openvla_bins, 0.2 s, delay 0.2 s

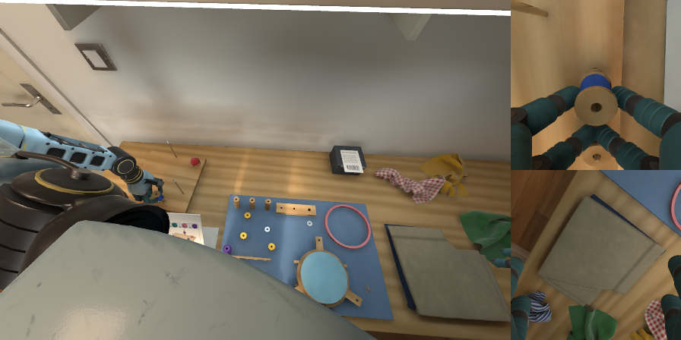R 542 225 362, 0 54 84, -52 -72 46, 112, tips 19 -66 131, 19 66 131, -19 66 131, -19 -66 131. L -387 94 733, 0 54 84, -21 82 -53, 21, tips 19 18 131, 19 -19 131, -19 -6 130, -19 6 130. Base. Head 29 57. Camera 749, 0 -54 -84

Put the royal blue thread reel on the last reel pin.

128 128 128 128 128 128 255 128 128 128 128 128 128 128 128 128 128 128 128 128 131 133 128 128 128 15 128 128 128 128 128 128 128 128 128 128 128 128 128 128 128 128 128
